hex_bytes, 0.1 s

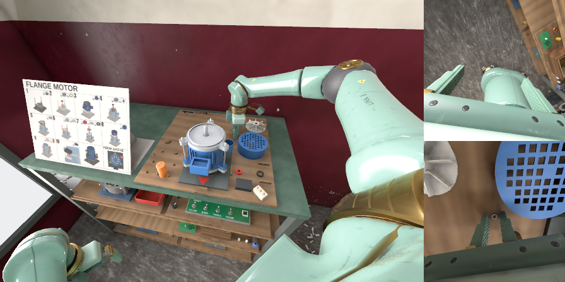R 104 441 526, 1 100 0, -1 0 -100, 21. L -333 574 69, 0 100 0, 83 0 56, 110. Base. Head -34 43. Camera 1323, 0 68 74, 100 0 0

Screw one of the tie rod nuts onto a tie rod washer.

7FE802828800800800CE9800800800800800800000800800800800800
